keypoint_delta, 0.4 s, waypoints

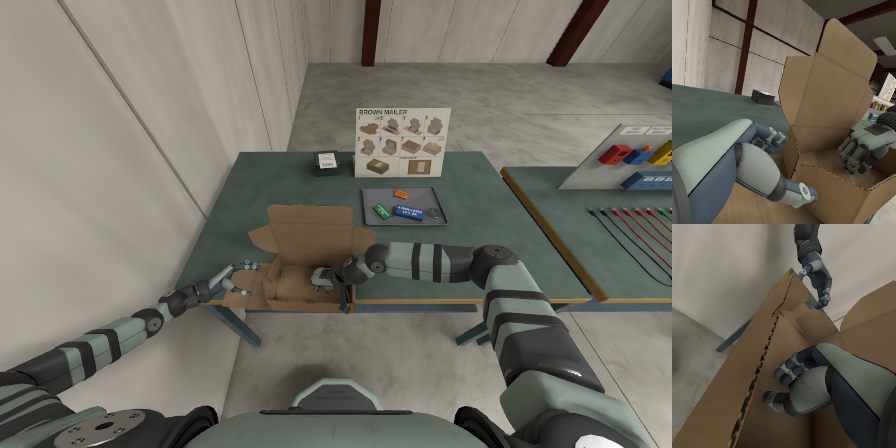R -41 682 298, 1 100 5, -94 0 34, 20, tips 13 22 105, 18 55 105, 3 55 106, -11 56 102. L -251 628 304, 93 37 -3, -10 15 -98, 68, tips 13 1 104, 17 -79 107, 3 -80 105, -11 -80 102. Base. Head 0 50. Camera 1558, 0 77 64, 100 0 0

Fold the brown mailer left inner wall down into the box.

R500509499496501502505501499t499502499i500500500m500500500r500500500 L531520502493510496497512496t500501500i501497498m500501500r500500500 B500500500 E499500
